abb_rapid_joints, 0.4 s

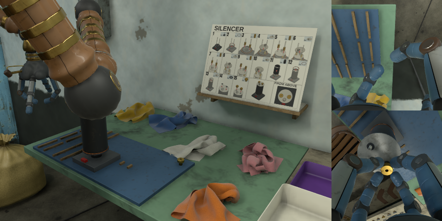R joints 35 27 -77 112 29 -115 138, 523 -22 245, 0 -1 -100, 11 -99 1, 26, tips 0 -21 179, 22 0 178, 1 24 179, -24 0 179. L joints 65 77 -126 113 61 -63 14, 513 325 171, 0 0 -100, -70 71 0, 24, tips 0 22 163, 146 0 157, 0 -22 163, -146 0 158. Torso joints 621. Base. Camera -63 -776 540, 74 58 -33, 61 -79 0
T_ROB_R: MoveAbsJ [34.6,27.0,-77.2,112.2,29.0,-115.5,138.4], vmax, fine, tool0;
T_ROB_R: g_MoveTo 25.6;
T_ROB_R: Set_thumb [0.0,-21.1,179.0];
T_ROB_R: Set_index [21.9,0.5,178.5];
T_ROB_R: Set_middle [0.5,24.1,178.7];
T_ROB_R: Set_ring [-24.0,0.0,178.6];
T_ROB_L: MoveAbsJ [64.7,77.4,-126.4,113.3,61.1,-63.3,14.5], vmax, fine, tool0;
T_ROB_L: g_MoveTo 24.0;
T_ROB_L: Set_thumb [0.0,22.0,163.3];
T_ROB_L: Set_index [145.9,0.2,157.3];
T_ROB_L: Set_middle [-0.1,-21.6,163.4];
T_ROB_L: Set_ring [-145.7,-0.1,157.9];
Set_torso [621.4];
Set_base [0.0,0.0,0.0];

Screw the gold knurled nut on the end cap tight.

T_ROB_R: MoveAbsJ [36.6,37.7,-85.8,113.3,40.5,-110.6,108.9], vmax, fine, tool0;
T_ROB_R: g_MoveTo 26.4;
T_ROB_R: Set_thumb [0.0,-22.6,179.0];
T_ROB_R: Set_index [22.1,0.6,178.5];
T_ROB_R: Set_middle [0.6,23.0,178.5];
T_ROB_R: Set_ring [-23.7,-0.6,178.6];
T_ROB_L: g_MoveTo 24.1;
T_ROB_L: Set_thumb [0.0,22.1,163.3];
T_ROB_L: Set_index [145.2,0.2,157.9];
T_ROB_L: Set_middle [-0.1,-21.7,163.3];
T_ROB_L: Set_ring [-145.0,-0.1,157.8];
Set_base [0.0,0.1,0.0];
